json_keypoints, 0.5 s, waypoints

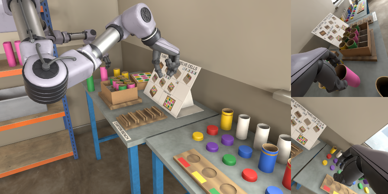R 438 -381 1133, 1 1 -100, 100 -1 1, 21, tips 15 29 124, 22 65 125, 5 65 125, -11 40 66, -27 37 60. L 459 508 944, 0 0 -100, -64 76 0, 44, tips 15 -17 124, 23 -77 125, 5 -76 125, -12 -41 57, -27 -38 53. Base. Camera 36 -1027 1374, 41 82 -40, 89 -46 -4
{"right": {"points": [437.3, -381.5, 1253.4, 417.6, -380.5, 1133.3, 458.4, -380.7, 1133.5], "thumb": [14.7, 28.9, 123.9], "index": [22.1, 64.9, 125.4], "middle": [5.0, 64.6, 124.8], "ring": [-11.3, 39.9, 66.0], "little": [-27.0, 37.5, 59.6]}, "left": {"points": [459.0, 507.7, 1064.2, 438.5, 532.5, 944.2, 479.6, 483.8, 944.1], "thumb": [15.0, -17.3, 124.2], "index": [23.2, -76.6, 125.3], "middle": [5.0, -75.6, 125.5], "ring": [-11.6, -41.2, 57.5], "little": [-27.4, -38.5, 52.6]}, "base": [0.0, 0.0, 0.000]}

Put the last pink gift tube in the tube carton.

{"right": {"points": [437.0, -381.5, 1253.0, 416.9, -380.6, 1132.9, 458.4, -380.8, 1133.1], "thumb": [14.7, 29.0, 123.9], "index": [22.0, 64.7, 124.6], "middle": [5.0, 64.6, 124.7], "ring": [-11.4, 39.9, 66.1], "little": [-27.2, 38.1, 59.1]}, "left": {"points": [440.4, 435.1, 1154.3, 429.1, 456.5, 1034.3, 451.7, 413.3, 1034.3], "thumb": [16.0, -28.9, 122.4], "index": [22.2, -70.0, 124.4], "middle": [5.0, -69.2, 124.1], "ring": [-11.5, -41.8, 56.1], "little": [-27.3, -39.1, 51.2]}, "base": [0.3, 0.1, 0.000]}
